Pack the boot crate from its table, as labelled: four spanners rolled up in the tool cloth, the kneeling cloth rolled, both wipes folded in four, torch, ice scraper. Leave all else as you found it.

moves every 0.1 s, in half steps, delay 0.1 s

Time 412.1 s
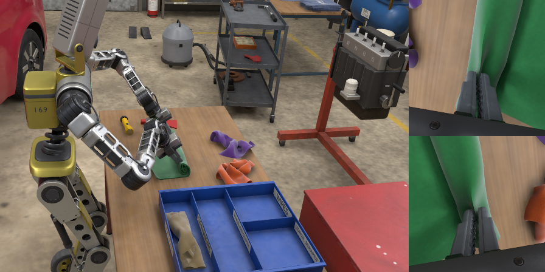C529 R492771675552581525580443518006e455734590 L481770725557582499419556482005e410702782

R482510497501500488500 L481510496504500488500
R482510494501500488500 L481508496504500488500
R482510491503500490500 L482508494503500490500
R480510493503500490500 L482510497503500490500
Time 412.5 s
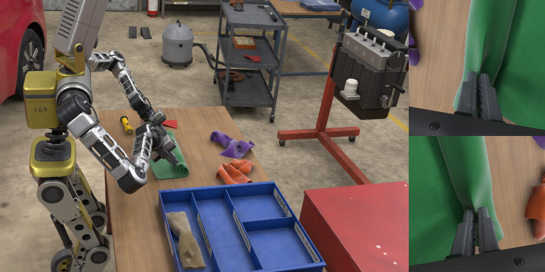C529 R488773675559576527575436517006e452737588 L476771724565576500425564483005e407706783

R482512497502500491500 L482512497502500491500
R484514495500500493500 L482514497502500494500e494510498
R484516495502500494500 L484516495502500494500e497510498
R484516495502500494500 L484516495502500494500
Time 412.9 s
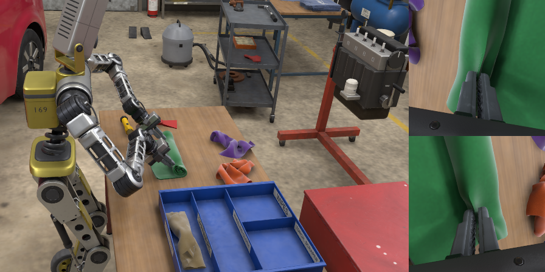C529 R484775674564572528570431516006e449739586 L473774723569572501429569484005e404708783

R482516497502500494500 L485516497502500494500
R482516497502500494500 L484516498502500494500
R484516495501500496500e492504494 L484516498502500494500
R488512496500500497500 L488510499
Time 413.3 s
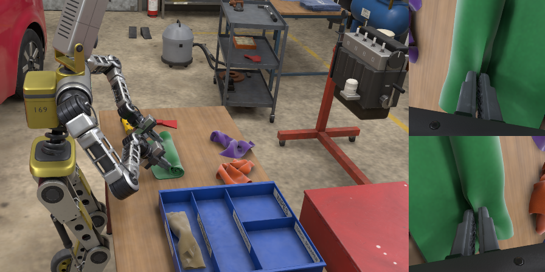C529 R481778673568568529567427515007e446741585 L469777722573569502433572485005e403711782

hold
L502504501
L502502501500500500500
hold
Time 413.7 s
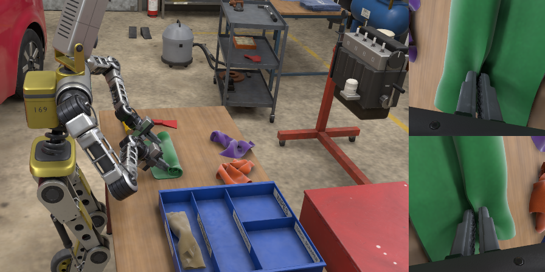C529 R480779673569566529565425515007e445741585 L468778722574567502434573485005e402713782

R498506499498500503503 L502500501500500500505
R501500498498500506500 L503496500
R501494498498498509505 L504492498500500500506
R504494498 L506492499
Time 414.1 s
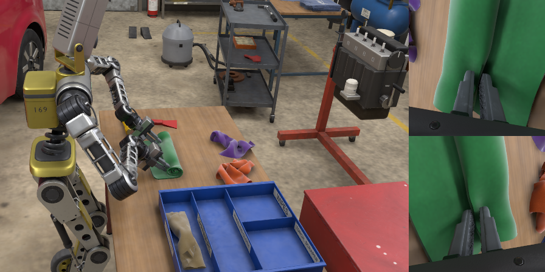C529 R480779673569567529565426515010e445741585 L468778722574567502434573485009e402712782

R504494498500500503500 L503494500
R500492497 L497492500
R494490495 L490488500
R488488496 L488486499
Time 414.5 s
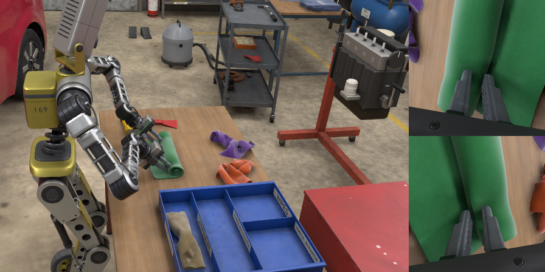C529 R480777672567568530567428515015e446740584 L468776722574567502434573485015e402712783

R486488495 L487488498
R491492496 L491492498
hold
hold
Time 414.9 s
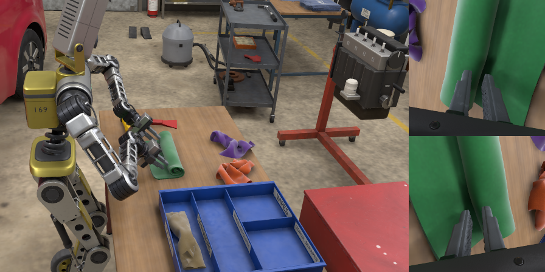C529 R477775671567569529567428515015e446740583 L466774722574567502434573485015e401711783

hold
hold
hold
R500498503
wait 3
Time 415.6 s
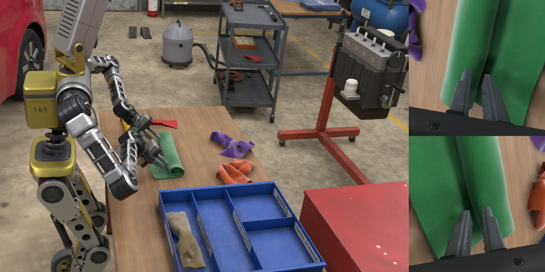C529 R477775671567568530567428515015e446740583 L466774722574567502434573485015e401711783

R504488501497500510503 L503490502497498510503
R508474503495500521506 L508478503495498521506
R508468503495500524500 L509470504493500527500
R506470502495500524503 L509470502493502527500
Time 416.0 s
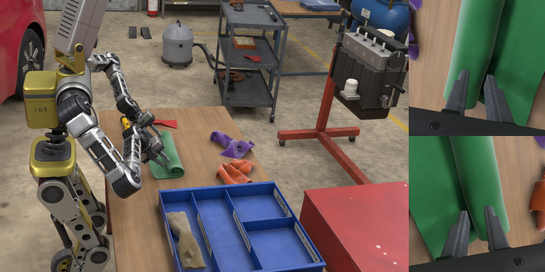C529 R478771672560575528574435517021e448738584 L467771722567574501427566483021e402708784

R506470502495500524500 L507470500494500525500
R509470502492500524500 L510472500494500525505
R509472502492500524500 L509474502494500528500
R509474502494500525505 L509478502493500530500
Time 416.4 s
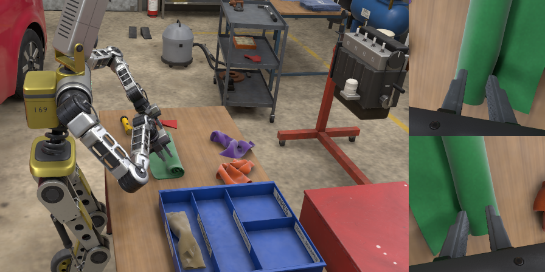C529 R480765672546586524584450519024e454735588 L469764723552586497416550481026e405701785

R512486504493500530500 L510490503492500531500e528470493
R516498505492500531500 L515500503492500531505
R518504506492500534500 L518504506491500533500
R518504503492500534505 L516504505491500533500
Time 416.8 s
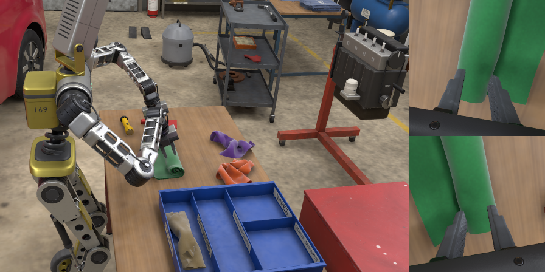C529 R483762673526595520593470521029e458732593 L471763723531595493407529479031e411695783

R516504505492500534500 L516504505492500534500
R518504503491500533500 L515504503492500534504
R519504504491500533500 L518502503492500534500
R518502506492502534504 L518500503492500531503
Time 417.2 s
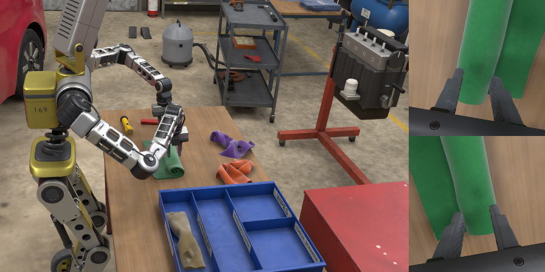C529 R487763673501599514597496522034e462729599 L475763724506599487403503478035e418694779

R516500505492502534500 L516500505492500531500
R516500505492500531500e519470539 L515500503492500531500
R509500504496500519500e513476522 L509500502495500521500
R504500501498500506500
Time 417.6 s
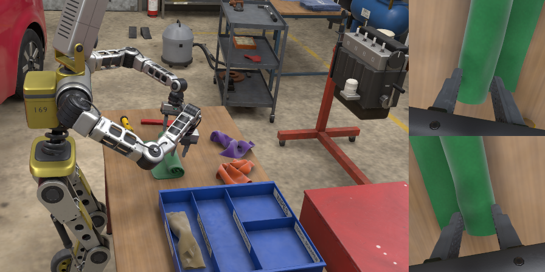C529 R490763675477597509596520521038e466724608 L479763725484597481404480478038e426695772

hold
hold
R506510502499500504500 L506512502500500503500
R510520503498500509503 L512522504500500507503
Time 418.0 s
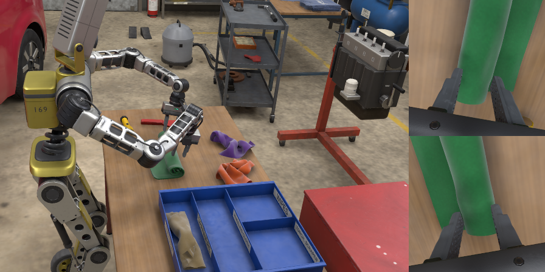C529 R490764675476597509595522521038e466723609 L479764725482597481405478478038e427695771

R514524505498500509500 L513526502497500510500
R515524503497500508495 L513524502497500510495
R512522504498500509500 L513524502498498509500
R510522503498500509500 L513524502498498509500
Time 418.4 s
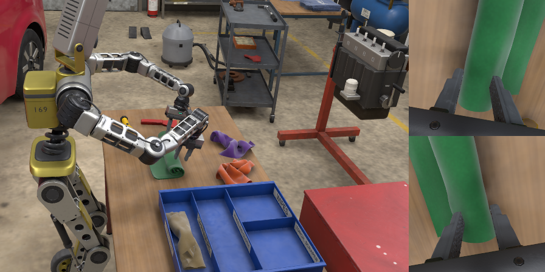C529 R493769675469595507593529521036e467722613 L481769725475595480407471479036e431699767

R509524502498500506500 L510524503500500507500
R506526502498500506500 L506526502499500504500
R502528501 L500528503
R497528500 L496530502
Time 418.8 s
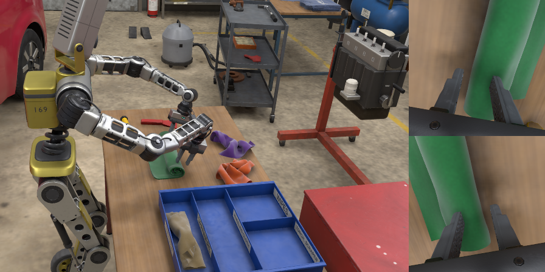C529 R495774676464593506592534521036e466721618 L483774726471593479408467478036e434702762

R494530498 L494530501
R494528498 L494526501
R495518496 L496518502
R497512498 L496514502
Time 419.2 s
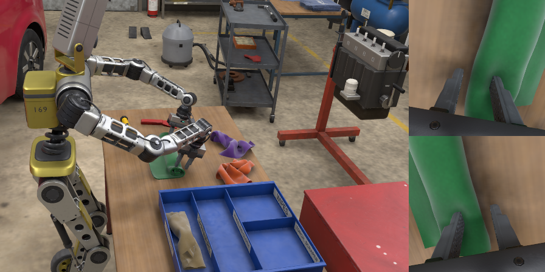C529 R494779676464593507592534521036e465723619 L483779726471593479408467478036e434705761

hold
hold
R494510495498500499491 L490510500502502501491e500496503
R488512493497500500482 L484510498503504502482
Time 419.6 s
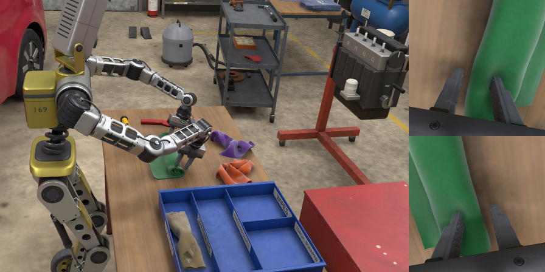C529 R494779676464593507592534521036e465723619 L482779726471593478408466478036e434705761

R486512492 L482508497
R489512495498500499491 L487510501502500501490
R488510493 L484510501500500500500
R488510493497500500494 L484510501500500500494
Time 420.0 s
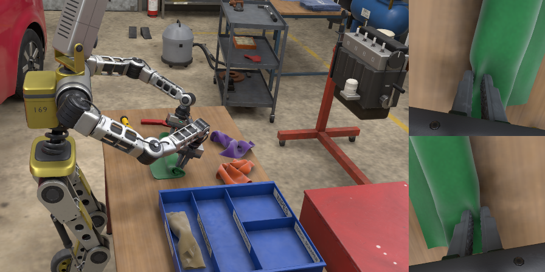C529 R491779675464593506592534521011e465725617 L480778725470593479408466479012e434704762

R489510495499500502494 L487510501502500501494
R492508494 L490510503
hold
R496508495497500500500
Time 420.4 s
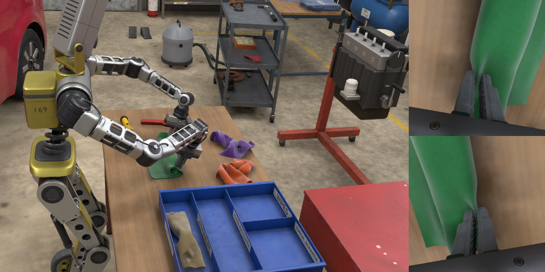C529 R490779675464593507592534521005e464726615 L479778725470593479408466479008e433704764

R498508496497500500490
hold
hold
R511504498499500494500 L504510508504500495500
R523500499500500490500 L519508511504500488500
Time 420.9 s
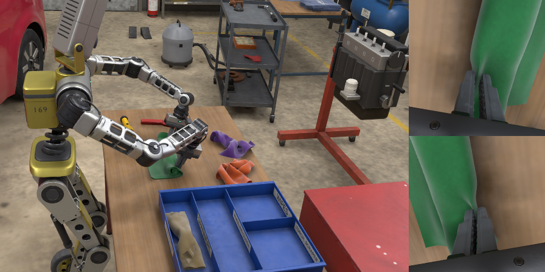C529 R490779675464593507592534521004e464726615 L479778725470593479408466479008e433704764

R532500501501500488500 L528506513505500486500
R536502504502500487500 L532506514504500488500
R536504504502500487500 L533506512504500488500
R535504503502500487500 L532506511504500488500
